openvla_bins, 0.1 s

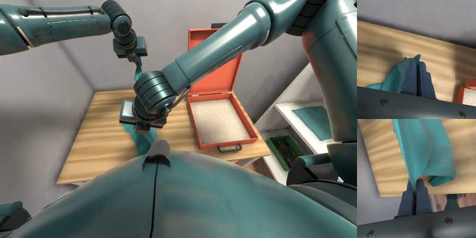R -132 23 393, -43 34 84, 90 16 40, 3. L -181 -254 538, -4 11 99, 99 -12 6, 3. Base. Camera 534, 0 -60 -80

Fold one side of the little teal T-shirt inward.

123 131 132 128 128 128 12 120 134 134 128 126 129 0 128 128 128
